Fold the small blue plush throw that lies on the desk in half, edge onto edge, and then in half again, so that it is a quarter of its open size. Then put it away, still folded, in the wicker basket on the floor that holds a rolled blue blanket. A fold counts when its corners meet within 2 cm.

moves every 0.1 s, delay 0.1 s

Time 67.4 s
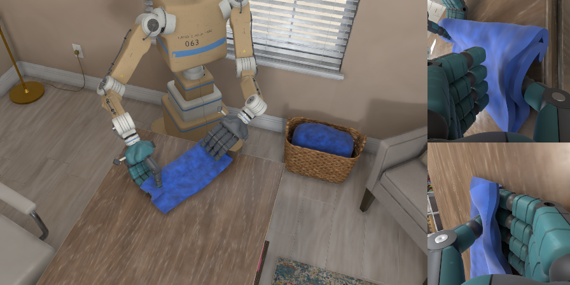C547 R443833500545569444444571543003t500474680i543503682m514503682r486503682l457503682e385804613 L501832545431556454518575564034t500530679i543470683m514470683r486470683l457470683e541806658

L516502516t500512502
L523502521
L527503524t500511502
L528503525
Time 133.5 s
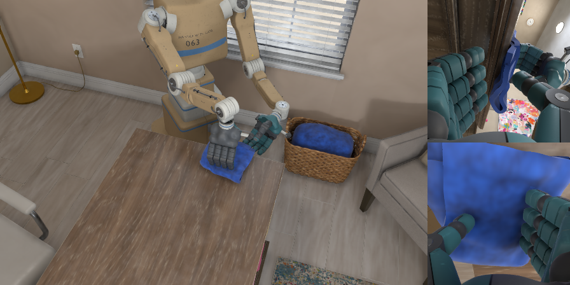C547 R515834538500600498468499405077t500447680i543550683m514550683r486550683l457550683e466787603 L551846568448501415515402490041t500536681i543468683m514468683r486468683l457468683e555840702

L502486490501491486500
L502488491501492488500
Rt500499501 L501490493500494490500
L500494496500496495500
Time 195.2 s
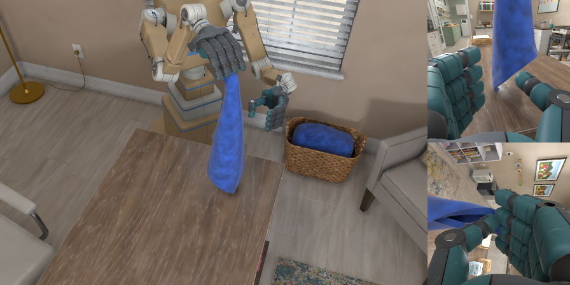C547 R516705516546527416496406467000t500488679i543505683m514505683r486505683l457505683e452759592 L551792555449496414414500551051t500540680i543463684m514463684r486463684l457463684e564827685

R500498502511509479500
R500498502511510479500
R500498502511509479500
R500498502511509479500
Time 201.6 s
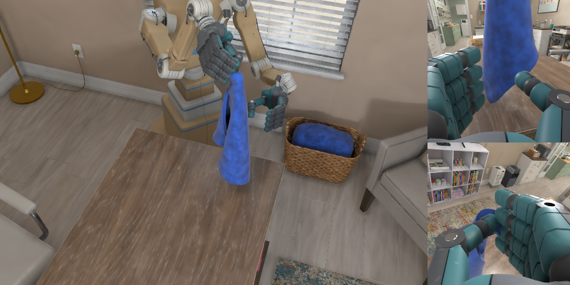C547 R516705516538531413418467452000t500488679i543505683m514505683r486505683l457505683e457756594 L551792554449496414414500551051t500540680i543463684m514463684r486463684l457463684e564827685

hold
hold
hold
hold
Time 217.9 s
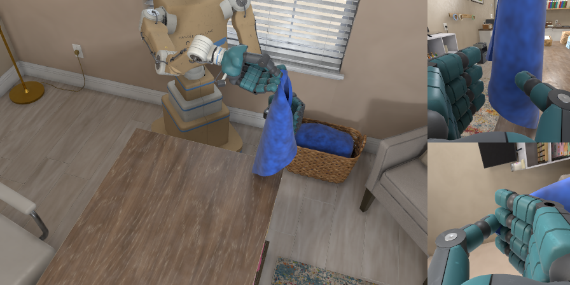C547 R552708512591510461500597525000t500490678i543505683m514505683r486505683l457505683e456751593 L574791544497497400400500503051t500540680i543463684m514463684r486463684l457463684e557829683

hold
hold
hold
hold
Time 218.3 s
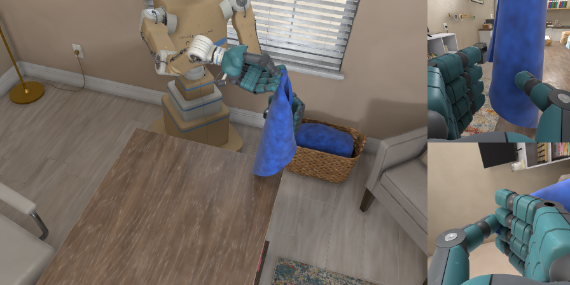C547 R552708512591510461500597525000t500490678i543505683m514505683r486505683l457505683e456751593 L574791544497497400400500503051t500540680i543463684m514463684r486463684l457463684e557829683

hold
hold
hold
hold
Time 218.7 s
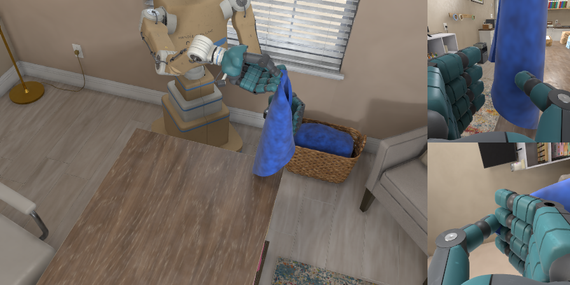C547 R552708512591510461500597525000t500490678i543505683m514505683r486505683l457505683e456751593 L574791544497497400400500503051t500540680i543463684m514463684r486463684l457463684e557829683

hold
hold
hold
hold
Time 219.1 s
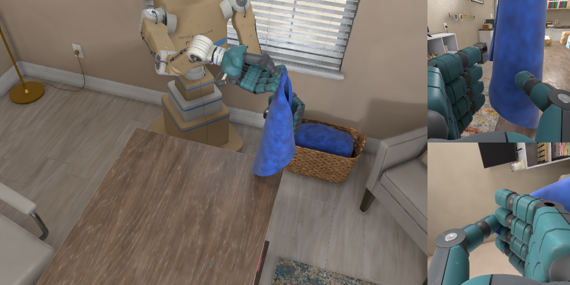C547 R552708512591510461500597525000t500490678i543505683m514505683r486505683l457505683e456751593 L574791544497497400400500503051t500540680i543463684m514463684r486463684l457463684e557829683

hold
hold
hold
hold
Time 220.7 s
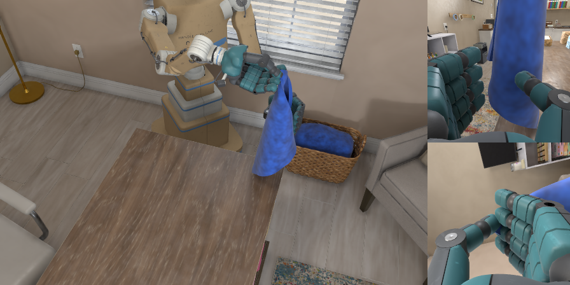C547 R552708512591510461500597525000t500490678i543505683m514505683r486505683l457505683e456751593 L574791544497497400400500503051t500540680i543463684m514463684r486463684l457463684e557829683

hold
hold
hold
hold
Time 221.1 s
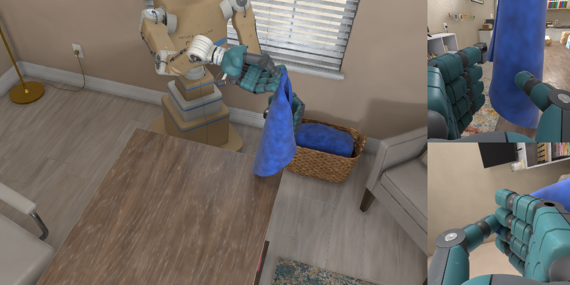C547 R552708512591510461500597525000t500490678i543505683m514505683r486505683l457505683e456751593 L574791544497497400400500503051t500540680i543463684m514463684r486463684l457463684e557829683

hold
hold
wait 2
R496499504500499500500 L500498501500502500500
R491499505500498500500 L501498501500504500500
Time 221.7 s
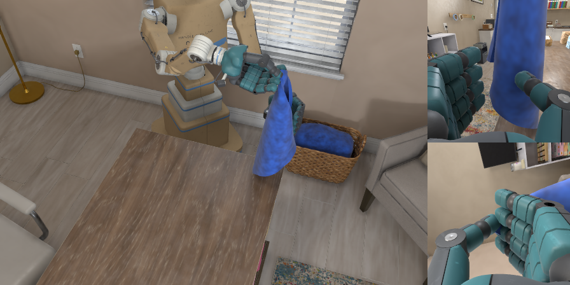C547 R551708512592510461499597525000t500490678i543505683m514505683r486505683l457505683e455752593 L574791544496497400400500504051t500540680i543463684m514463684r486463684l457463684e557828683

R489498505500498500500 L501499500500505500500
R490498505500498500500 L501499500500506500500
R490499504500498500500 L501497501500506500500
R490498504500498500500 L502498501500506500500
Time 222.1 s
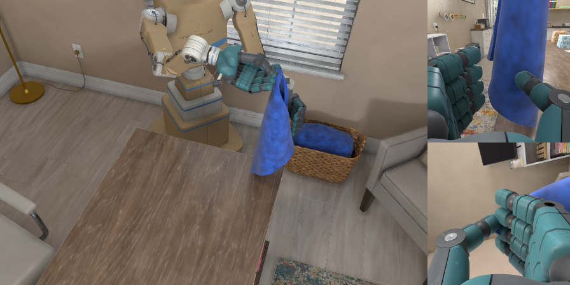C547 R547708513593511464499597525000t500490678i543505683m514505683r486505683l457505683e452753592 L574791543488497401401500512051t500540680i543463684m514463684r486463684l457463684e562826683

R490498505500498500500 L501498501500506500500
R490498506500497500500 L501498501500506500500
R490498504 L501498500500505500500
R490498504500498499500 L501498500500505500500
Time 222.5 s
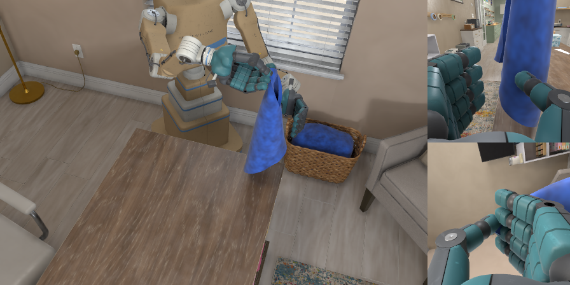C547 R543708514594511467498597525000t500489678i543505683m514505683r486505683l457505683e448754591 L575791543479497402402500521051t500540680i543463684m514463684r486463684l457463684e567824682

R490499504500498500500 L501498501500506500500
R490498504500498500500 L501498501500506500500
R490497505500498500500 L501498501500505500500
R491498505500498500500 L501498501500505500500
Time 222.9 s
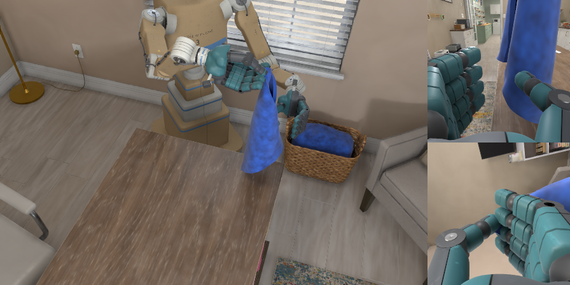C547 R538708515595511469497597525000t500489678i543505683m514505683r486505683l457505683e445755590 L575791542471497404404500529051t500540680i543463684m514463684r486463684l457463684e571820681

R494498504500498500500
hold
hold
hold
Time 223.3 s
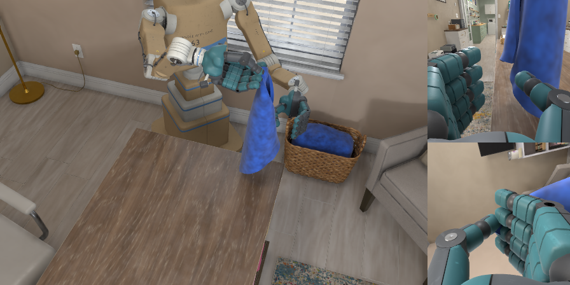C547 R537708516595511471497597524000t500489678i543505683m514505683r486505683l457505683e444754590 L576791542468497405405500532051t500540680i543463684m514463684r486463684l457463684e572819681

hold
hold
hold
hold
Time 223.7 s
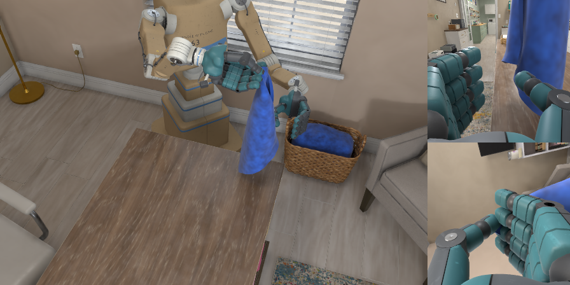C547 R537708516595511471497597525000t500489678i543505683m514505683r486505683l457505683e444754590 L575791542468497405405500532051t500540680i543463684m514463684r486463684l457463684e572819681

hold
hold
hold
hold
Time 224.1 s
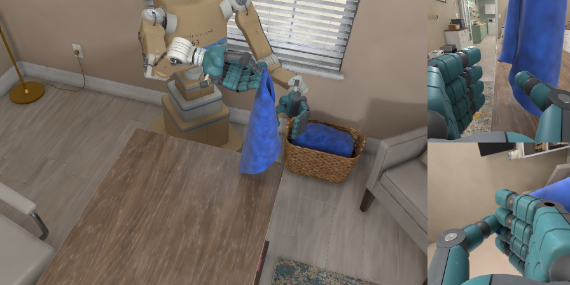C547 R537708516595511471497597525000t500489678i543505683m514505683r486505683l457505683e444754590 L575791542468497405405500532051t500540680i543463684m514463684r486463684l457463684e572819681

hold
hold
hold
hold
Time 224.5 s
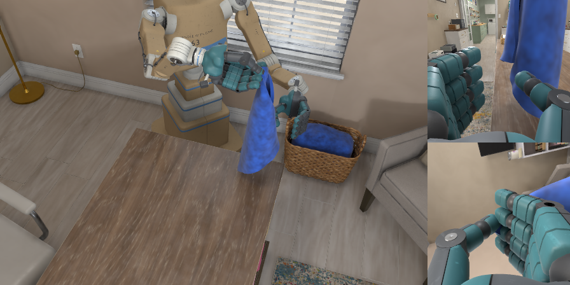C547 R537708516595511471497597525000t500489678i543505683m514505683r486505683l457505683e444754590 L575791542468497405405500532051t500540680i543463684m514463684r486463684l457463684e572819681

hold
hold
hold
hold
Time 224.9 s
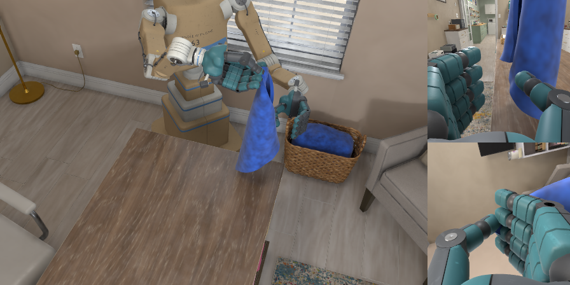C547 R537708516595511471497597525000t500489678i543505683m514505683r486505683l457505683e444754590 L575791542468497405405500532051t500540680i543463684m514463684r486463684l457463684e572819681

hold
hold
hold
hold
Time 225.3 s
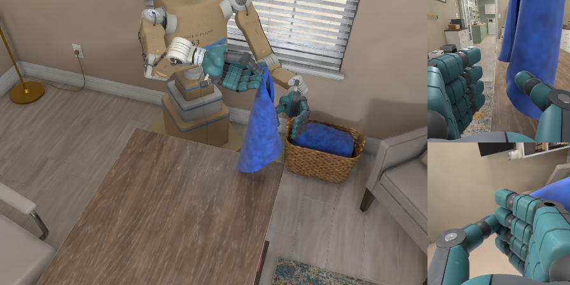C547 R537708516595511471497597525000t500489678i543505683m514505683r486505683l457505683e444754590 L575791542468497405405500532051t500540680i543463684m514463684r486463684l457463684e572819681

hold
hold
hold
hold
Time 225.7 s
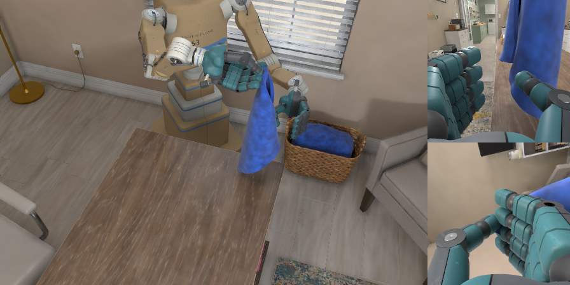C547 R537708516595511471497597525000t500489678i543505683m514505683r486505683l457505683e444754590 L575791542468497405405500532051t500540680i543463684m514463684r486463684l457463684e572819681

hold
hold
hold
hold
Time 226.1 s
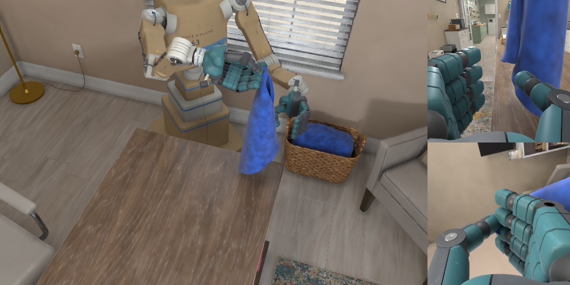C547 R537708516595511471497597525000t500489678i543505683m514505683r486505683l457505683e444754590 L575791542468497405405500532051t500540680i543463684m514463684r486463684l457463684e572819681

hold
hold
hold
hold
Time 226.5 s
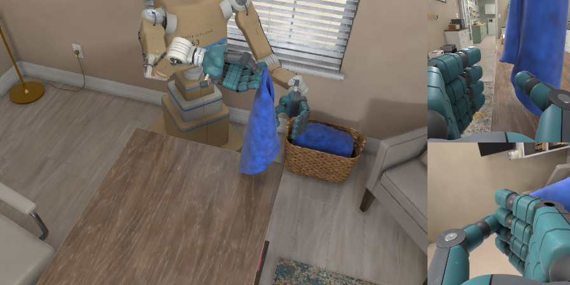C547 R537708516595511471497597525000t500489678i543505683m514505683r486505683l457505683e444754590 L575791542468497405405500532051t500540680i543463684m514463684r486463684l457463684e572819681

hold
hold
hold
hold
hold
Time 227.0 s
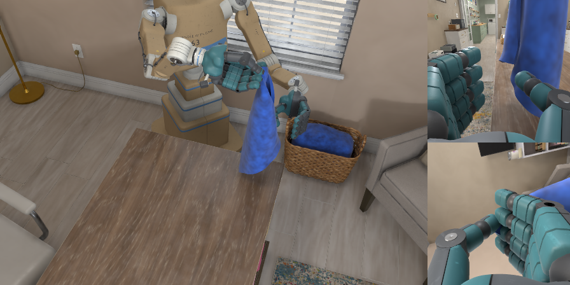C547 R537708516595511471497597525000t500489678i543505683m514505683r486505683l457505683e444754590 L575791542468497405405500532051t500540680i543463684m514463684r486463684l457463684e572819681

hold
hold
hold
hold
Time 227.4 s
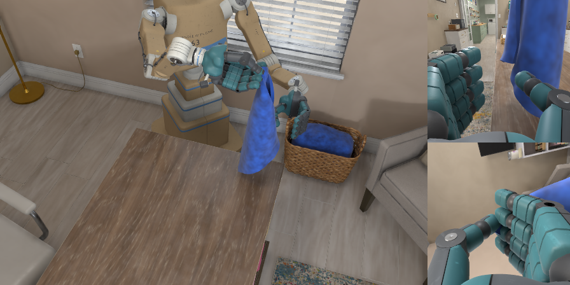C547 R537708516595511471497597525000t500489678i543505683m514505683r486505683l457505683e444754590 L575791542468497405405500532051t500540680i543463684m514463684r486463684l457463684e572819681

hold
hold
hold
hold
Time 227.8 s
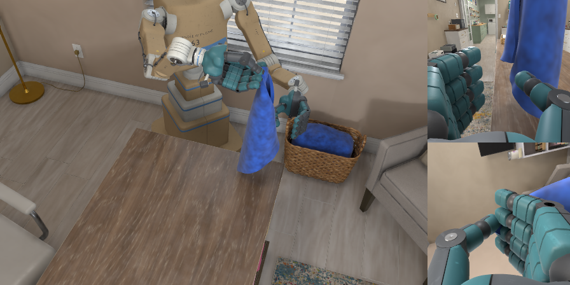C547 R537708516595511471497597525000t500489678i543505683m514505683r486505683l457505683e444754590 L575791542468497405405500532051t500540680i543463684m514463684r486463684l457463684e572819681

hold
hold
hold
hold
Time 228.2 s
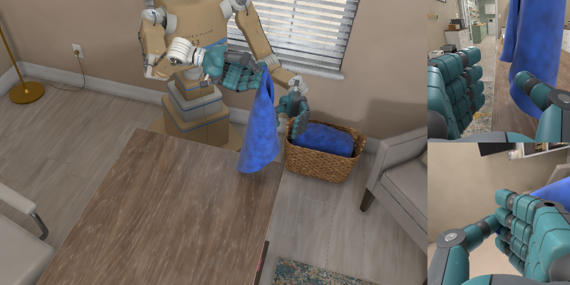C547 R537708516595511471497597525000t500489678i543505683m514505683r486505683l457505683e444754590 L575791542468497405405500532051t500540680i543463684m514463684r486463684l457463684e572819681

hold
hold
hold
hold
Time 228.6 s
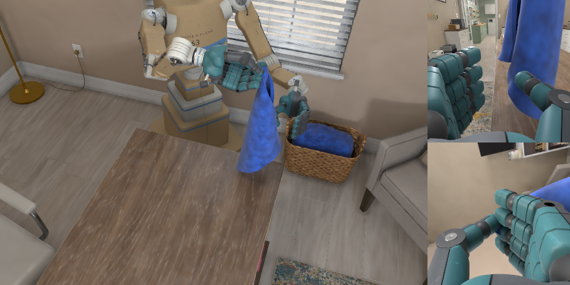C547 R537708516595511471497597525000t500489678i543505683m514505683r486505683l457505683e444754590 L575791542468497405405500532051t500540680i543463684m514463684r486463684l457463684e572819681

hold
hold
hold
hold
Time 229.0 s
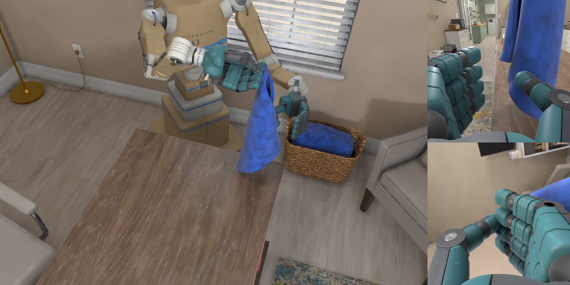C547 R537708516595511471497597525000t500489678i543505683m514505683r486505683l457505683e444754590 L575791542468497405405500532051t500540680i543463684m514463684r486463684l457463684e572819681

hold
hold
hold
hold
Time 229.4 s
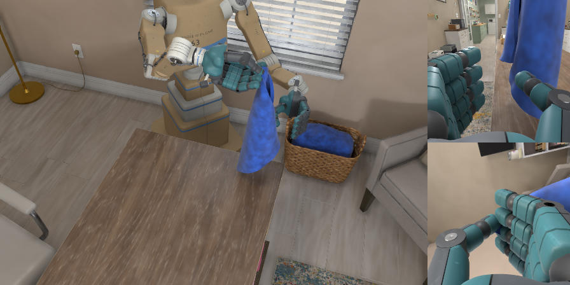C547 R537708516595511471497597525000t500489678i543505683m514505683r486505683l457505683e444754590 L575791542468497405405500532051t500540680i543463684m514463684r486463684l457463684e572819681

hold
hold
hold
hold
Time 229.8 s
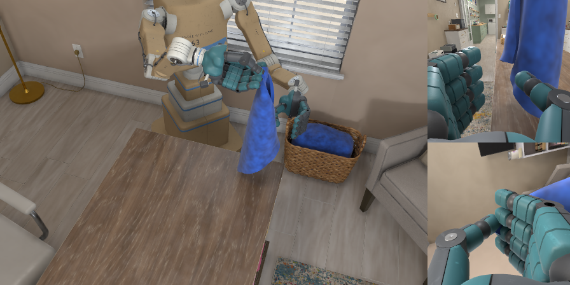C547 R537708516595511471497597525000t500489678i543505683m514505683r486505683l457505683e444754590 L575791542468497405405500532051t500540680i543463684m514463684r486463684l457463684e572819681

hold
hold
hold
hold
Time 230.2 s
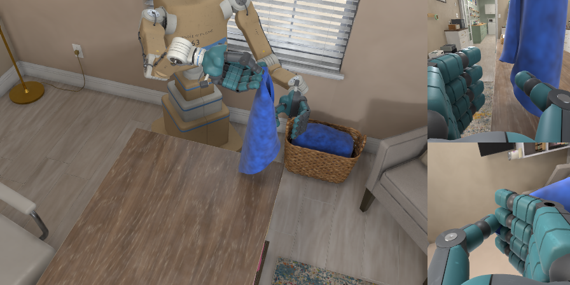C547 R537708516595511471497597525000t500489678i543505683m514505683r486505683l457505683e444754590 L575791542468497405405500532051t500540680i543463684m514463684r486463684l457463684e572819681

hold
L496499494
L494500487500501500500
L492500484
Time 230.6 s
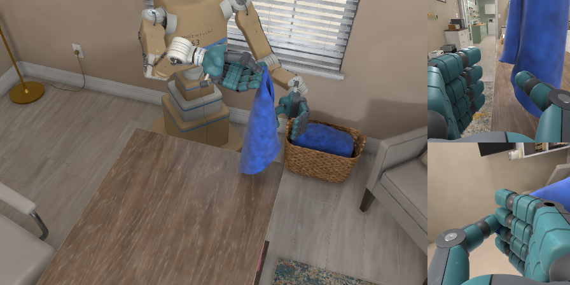C547 R537708516595511471497597524000t500489678i543505683m514505683r486505683l457505683e444754590 L574792539468497405405500532051t500540680i543463684m514463684r486463684l457463684e571817678

L493501484500501500500
L492500484500501500500
L493500484500501500500
L493501485500501500500
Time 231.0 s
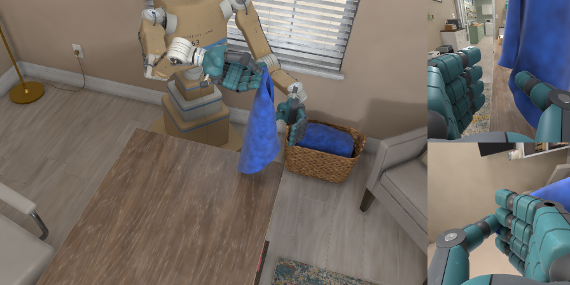C547 R537708515595511471497597525000t500489678i543505683m514505683r486505683l457505683e444755590 L571793531466496406406500534051t500540680i543463684m514463684r486463684l457463684e569812671

L494500488
L496499494
R500498503
L500497503500500500500
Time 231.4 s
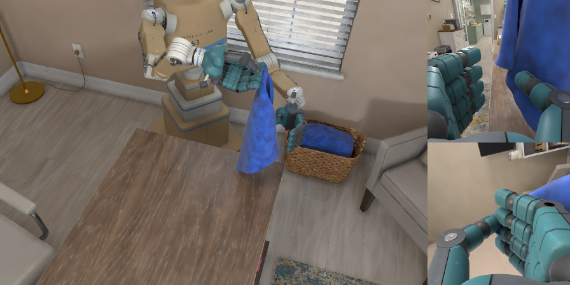C547 R537708515595511471497597525000t500489678i543505683m514505683r486505683l457505683e444755590 L569794526465496406406500535051t500540680i543463684m514463684r486463684l457463684e568809668

hold
hold
hold
hold
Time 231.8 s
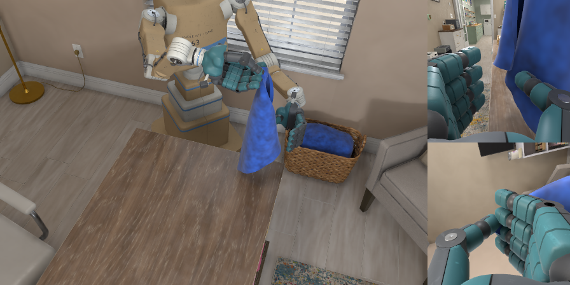C547 R537708515595511471497597525000t500489678i543505683m514505683r486505683l457505683e444755590 L569794527465496406406500535051t500540680i543463684m514463684r486463684l457463684e568809668

hold
hold
hold
hold
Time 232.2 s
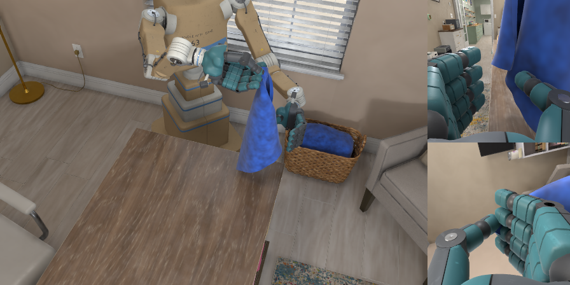C547 R537708515595511471497597525000t500489678i543505683m514505683r486505683l457505683e444754590 L569794527465496406406500535051t500540680i543463684m514463684r486463684l457463684e568809668

hold
hold
hold
hold
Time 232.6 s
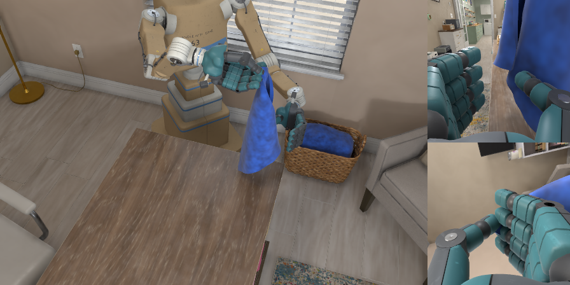C547 R537708515595511471497597525000t500489678i543505683m514505683r486505683l457505683e444754590 L569794527465496406406500535051t500540680i543463684m514463684r486463684l457463684e568809668

hold
hold
hold
hold
hold
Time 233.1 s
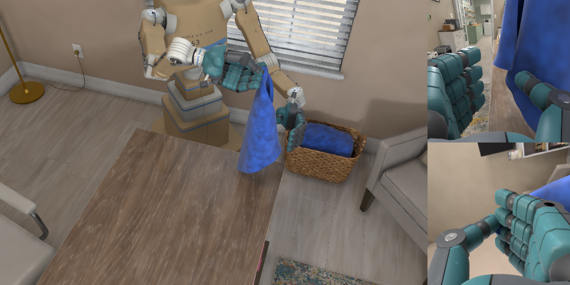C547 R537708515595511471497597525000t500489678i543505683m514505683r486505683l457505683e444755590 L569794527465496406406500535051t500540680i543463684m514463684r486463684l457463684e568809668

hold
hold
L505502503500497500500
L510507503501494500500
L512509503501493499500
